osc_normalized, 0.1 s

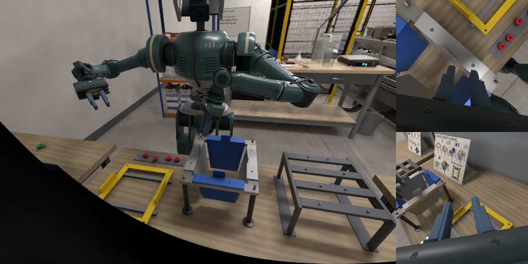R 451 -282 370, 54 73 -42, 80 -59 1, 31. L 382 87 256, 17 -27 -95, -87 -49 -2, 24. Base. Camera 963 224 613, -83 -23 -52, -25 97 -4

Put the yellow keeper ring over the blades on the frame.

[0.034, -0.013, -0.070, -0.035, 0.069, -0.083, 0.56, 0.082, -0.094, -0.002, -0.010, -0.005, 0.117, 0.57, 0.000, 0.000, 0.000]
